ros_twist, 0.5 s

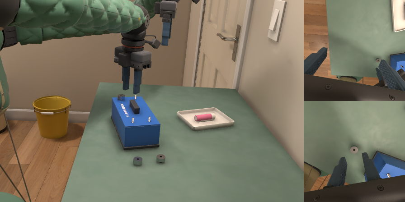R 663 -47 72, 0 0 -100, 84 -54 0, 33. L 751 96 208, 0 0 -100, 0 -100 0, 110. Camera 811 -984 416, -8 92 -38, 99 11 7

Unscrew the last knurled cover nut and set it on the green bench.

right_twist: {linear: {x: -0.004, y: -0.018, z: 0.049}, angular: {x: 0.00, y: 0.00, z: -0.72}}
right_gripper: {position: 0.033}
left_twist: {linear: {x: 0.000, y: 0.000, z: 0.000}, angular: {x: 0.00, y: 0.00, z: 0.00}}
left_gripper: {position: 0.110}
